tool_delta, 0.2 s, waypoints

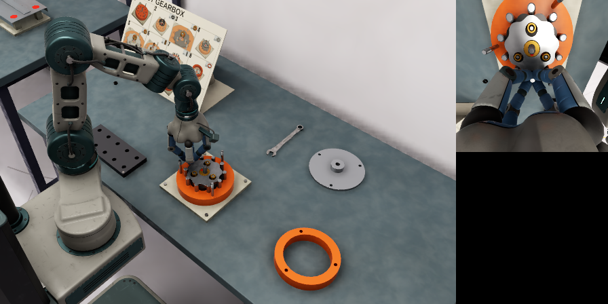R -103 1018 965, 0 100 0, -100 0 -5, 7, tips 0 -11 157, 13 0 157, 0 14 157, -13 0 157. Base. Camera 1966, 0 72 69, 100 0 0

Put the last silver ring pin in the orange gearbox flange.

R500500510500500500493t500508496i488500494m500488494r511500494 B500500500
